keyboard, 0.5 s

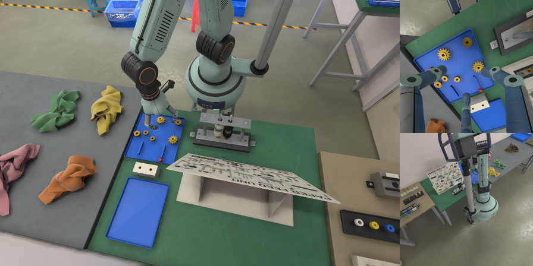R -163 599 390, 3 100 1, 40 -1 -92, 70, tips 0 -49 146, 35 20 147, -34 19 147. Base. Camera 1484, -2 88 48, 100 3 0

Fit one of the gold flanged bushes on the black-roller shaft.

> a83 f55 w1 k1 q12 j1 x34 thumb 0 20 0 index -9 -6 0 middle 9 -6 0
